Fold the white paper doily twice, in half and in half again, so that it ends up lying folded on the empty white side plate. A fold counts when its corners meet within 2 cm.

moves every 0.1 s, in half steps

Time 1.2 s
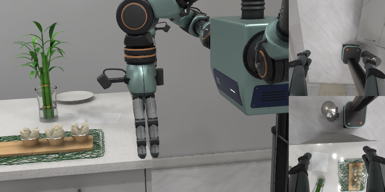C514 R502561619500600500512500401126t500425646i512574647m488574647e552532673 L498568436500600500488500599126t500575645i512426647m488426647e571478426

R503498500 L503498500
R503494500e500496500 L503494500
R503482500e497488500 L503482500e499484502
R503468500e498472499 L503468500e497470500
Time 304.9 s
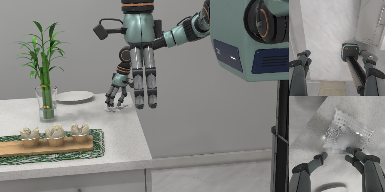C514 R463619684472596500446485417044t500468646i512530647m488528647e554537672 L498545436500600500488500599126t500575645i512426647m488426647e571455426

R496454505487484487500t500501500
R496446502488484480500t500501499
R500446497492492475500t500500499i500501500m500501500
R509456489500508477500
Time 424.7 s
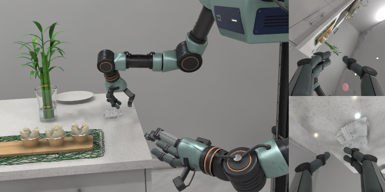C514 R475612655521588544406507532033t500474645i512525647m488525647e541560630 L504584468428500570458420457028t500523646i512477646m488478647e615544428

R493484515467492512500t500497500i500502500m500503500
R494482513467492512500t500498500
R493482512469494513500t500497500i500503500m500502500
R493482515469494513500i500502500
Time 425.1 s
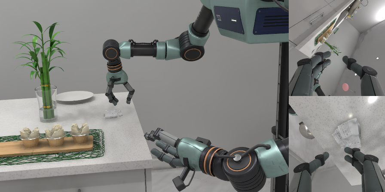C514 R473609658510597523403504525039t500471645i512527647m488527647e546552644 L504584468428500570458420457028t500523646i512477646m488478647e615544428

R493482515467492512500t500498500i500503500m500503500
R494484513467492512500m500502500
R494484513470494512500
R497488507481496508500
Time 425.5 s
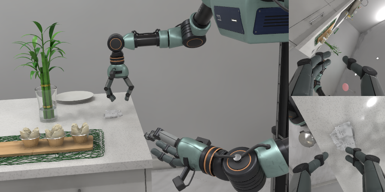C514 R471606660501600502402501520042t500470646i512529647m488529647e549541656 L504584468428500570458420457028t500523646i512477646m488478647e615545428

R500494503492498504500
hold
hold
hold
hold
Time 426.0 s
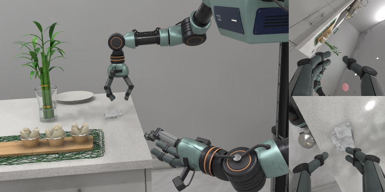C514 R471606660500600500402500519042t500470646i512529647m488529647e550539658 L504584468428500570458420457028t500523646i512477646m488478647e615545428

hold
R504498498
hold
R503498500
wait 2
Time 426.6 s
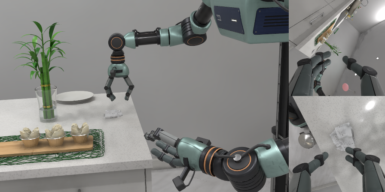C514 R471606660500600500402500519042t500470646i512529647m488529647e550539658 L504584468428500570458420457028t500523646i512477646m488478647e615545428

R491506498500492500500t500497500i500503500m500503500
R481512498500482497500t500496500i500504500m500504500
R475516496501478496500t500495500i500505500m500505500
R474516497501480498500
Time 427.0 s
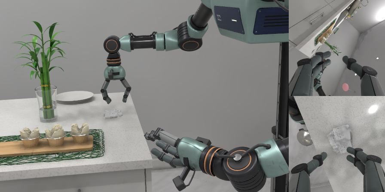C514 R467609660502600500400502507050t500466645i512533647m488533647e545543653 L504584468428500570458420457028t500523646i512477646m488478647e615544428

R475518496501480498500t500495500i500505500m500505500
R477516497500480497500
R477516497501478496500t500495500i500505500m500505500
R478516495501480498500m500504500
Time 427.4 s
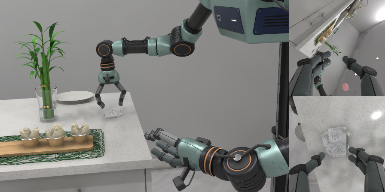C514 R462612659505600500400505493058t500462645i512537647m488537647e537547646 L504584468428500570458420457028t500523646i512477646m488478647e615544428

R488522496500488500500
R498528499500496503500
R502528501
R503522500
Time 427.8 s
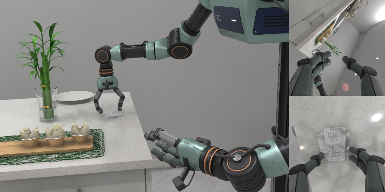C514 R460619659504600500401504488062t500460645i512539647m488540647e535549642 L504584468428500570458420457028t500523646i512477646m488478647e615544428

R503516500
R503512500500500503500
R503506500501500506500
R503502500499500507500
